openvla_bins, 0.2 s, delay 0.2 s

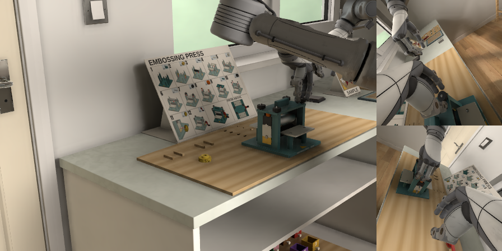R 471 -180 1665, 3 96 29, -97 9 -22, 29, tips 15 28 134, 25 73 135, 7 73 135, -11 43 71. L 350 -88 1515, 2 96 27, -59 23 -78, 27, tips 15 -29 134, 26 -72 135, 6 -72 135, -11 -43 68. Base. Camera 1281, -3 -96 -29

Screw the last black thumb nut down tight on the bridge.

128 128 128 128 128 128 72 128 128 128 128 128 128 128 128 128 128 128 128 127 128 129 126 49 104 67 128 128 128 128 128 128 129 127 129 128 128 129 128 128 128
